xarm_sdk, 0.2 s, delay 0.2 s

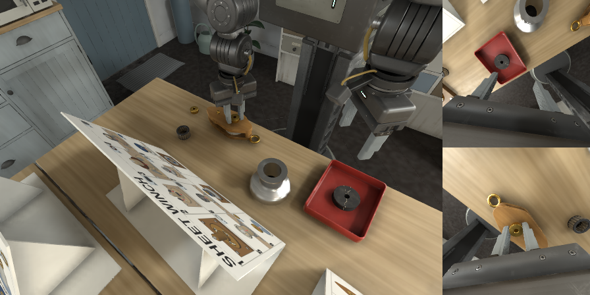R 449 19 59, 0 0 -100, 91 -41 0, 27. L 411 319 173, 0 -1 -100, -61 -79 1, 76. Base. Camera 795 387 546, -39 -50 -78, -73 68 -8
right.set_servo_cartesian([448.5, 18.9, 58.7, -179.9, -0.1, 65.7])
right.set_gripper_position(205)
left.set_servo_cartesian([410.7, 318.7, 172.9, 179.7, 0.0, -37.9])
left.set_gripper_position(585)
base.move(0.0, 0.0, 0.0)

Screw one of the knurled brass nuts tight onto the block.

right.set_servo_cartesian([448.4, 18.7, 58.5, -179.9, -0.1, 24.7])
right.set_gripper_position(0)
left.set_servo_cartesian([410.5, 318.7, 172.8, 179.7, 0.0, -37.8])
